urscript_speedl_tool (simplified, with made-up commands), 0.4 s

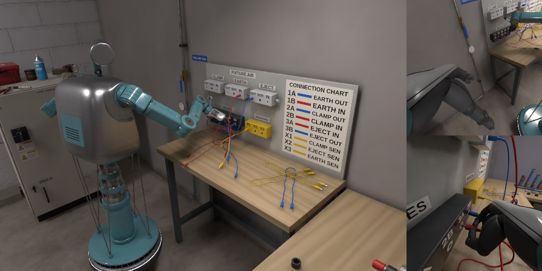R 105 666 1626, 46 82 34, 61 -2 -79, 2, tips 18 34 106, 19 56 108, 6 45 63. L -707 559 1871, 21 91 -36, -87 0 -50, 96, tips 15 12 123, 21 -106 124, 4 -106 125. Base. Camera 790, -2 41 91, 100 6 0

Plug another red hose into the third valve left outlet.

right: speedl(in_tool([0.000, 0.000, 0.000, 0.00, 0.00, 0.00]), a=5)
right: rq_move(254)
right: set_thumb([0.000, 0.009, -0.006])
right: set_index([0.002, -0.008, -0.004])
right: set_middle([0.000, 0.000, 0.000])
left: speedl(in_tool([0.000, 0.000, 0.000, 0.00, 0.00, 0.00]), a=5)
left: rq_move(0)
left: set_thumb([0.000, 0.000, 0.000])
left: set_index([0.000, 0.000, 0.000])
left: set_middle([0.000, 0.000, 0.000])
set_base([0.000, 0.000, 0.000])
